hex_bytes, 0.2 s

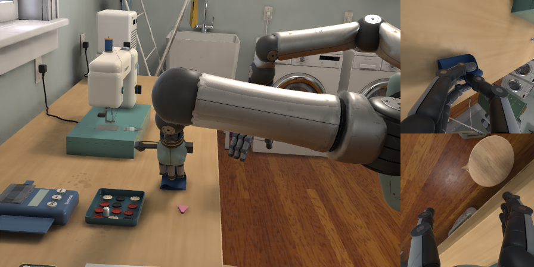R 192 481 1386, 0 100 0, -72 0 -69, 126, tips 0 -75 145, 23 74 147, 0 74 147, -23 74 147. L -41 513 1255, 3 81 59, 4 -59 81, 0, tips 0 6 142, 23 7 143, 0 -11 148, -23 4 143. Camera 556, 2 30 95, 100 -7 0

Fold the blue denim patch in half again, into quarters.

8008008008008008000008008008008008008008008008008008008008087E98258C58137DAFFF800800800800800800800800800800800800
